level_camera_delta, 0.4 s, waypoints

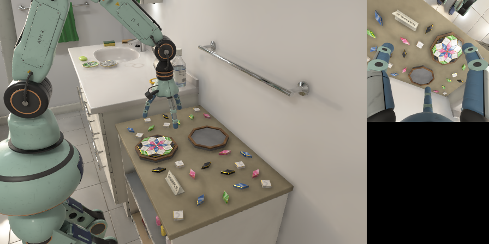R -67 498 900, 0 100 0, -43 0 90, 142, tips 0 -82 147, 71 41 147, -71 41 147. Base. Camera 732, 0 51 86, 100 1 0

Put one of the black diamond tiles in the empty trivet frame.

R500500499500500500500 B502508503
